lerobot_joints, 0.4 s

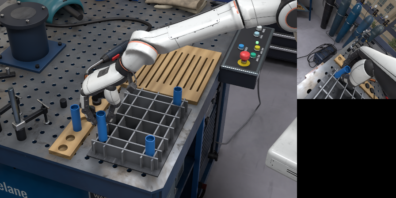R joints -40 29 83 -21 38 8, 623 476 146, -1 -1 -100, 86 51 -1, 19, tips 21 45 176, 35 87 178, 8 83 177, -14 61 79, -31 59 72. Torso joints 542. Base. Camera -189 1246 1129, 49 -60 -63, -78 -63 0
{"j1.pos": -40.4, "j2.pos": 29.1, "j3.pos": 82.8, "j4.pos": -21.0, "j5.pos": 37.7, "j6.pos": 7.7, "grip.pos": 14, "thumb_x.pos": 20.6, "thumb_y.pos": 45.1, "thumb_z.pos": 176.2, "index_x.pos": 34.6, "index_y.pos": 87.2, "index_z.pos": 178.4, "middle_x.pos": 8.3, "middle_y.pos": 83.5, "middle_z.pos": 177.0, "ring_x.pos": -14.3, "ring_y.pos": 60.7, "ring_z.pos": 79.1, "little_x.pos": -31.2, "little_y.pos": 59.4, "little_z.pos": 71.9, "t1.pos": 542.2, "forward.pos": 0.0, "left.pos": 0.0, "turn_left.pos": 0.0}

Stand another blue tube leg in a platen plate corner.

{"j1.pos": -40.4, "j2.pos": 30.2, "j3.pos": 84.2, "j4.pos": -21.1, "j5.pos": 34.9, "j6.pos": 9.6, "grip.pos": 3, "thumb_x.pos": 23.8, "thumb_y.pos": 66.6, "thumb_z.pos": 169.4, "index_x.pos": 30.6, "index_y.pos": 71.2, "index_z.pos": 173.4, "middle_x.pos": 8.3, "middle_y.pos": 77.5, "middle_z.pos": 175.0, "ring_x.pos": -14.5, "ring_y.pos": 61.1, "ring_z.pos": 78.6, "little_x.pos": -30.5, "little_y.pos": 59.0, "little_z.pos": 72.4, "t1.pos": 542.3, "forward.pos": -0.2, "left.pos": -0.1, "turn_left.pos": 0.0}
